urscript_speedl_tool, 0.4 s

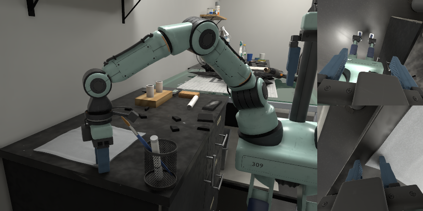R -152 340 578, 0 100 0, -37 0 93, 40. L 310 84 447, 0 100 0, -92 0 40, 94. Camera 355, 0 29 96, 100 -1 0

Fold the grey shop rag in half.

speedl(in_tool([0.000, 0.020, -0.002, 0.00, 0.00, 0.00]), a=5) # right
rq_move(255) # right
speedl(in_tool([0.000, 0.000, 0.000, 0.00, 0.00, 0.00]), a=5) # left
rq_move(0) # left
